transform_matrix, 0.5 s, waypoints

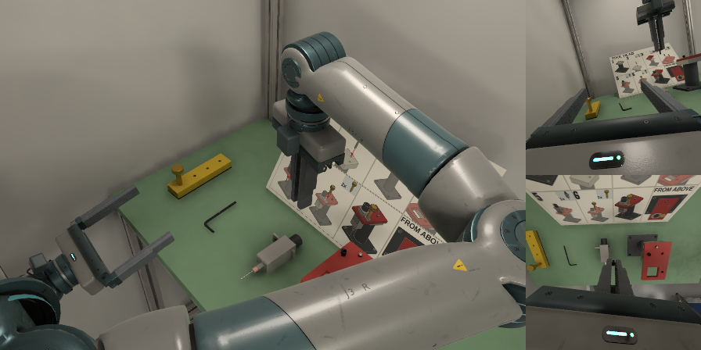R 552 -174 201, 1 1 -100, -39 -92 -1, 9. L 421 87 99, 93 -28 23, -27 -96 -10, 128. Base. Camera 58 -461 788, 58 44 -69, 60 -80 0
right matrix: 0.920 -0.393 0.006 0.552 -0.393 -0.920 0.009 -0.174 0.002 -0.011 -1.000 0.201; gripper: 0.009
left matrix: -0.250 -0.267 0.931 0.421 -0.027 -0.959 -0.283 0.087 0.968 -0.096 0.233 0.099; gripper: 0.128
base: 0.000 0.000 0.000

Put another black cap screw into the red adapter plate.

right matrix: 0.827 0.562 -0.003 0.531 0.562 -0.827 -0.001 -0.294 -0.004 -0.001 -1.000 0.190; gripper: 0.000
left matrix: -0.250 -0.266 0.931 0.421 -0.026 -0.959 -0.281 0.087 0.968 -0.094 0.233 0.099
